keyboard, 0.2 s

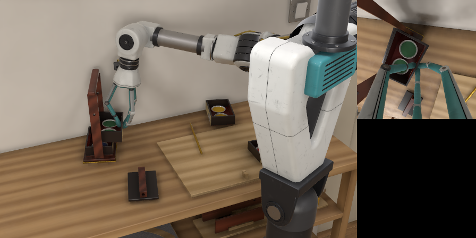R -192 791 1347, -16 99 -2, 99 16 0, 0, tips 0 -7 199, 4 5 199, -3 6 198. Base. Camera 878, -1 50 87, 100 1 0

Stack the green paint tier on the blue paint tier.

> a5 z36
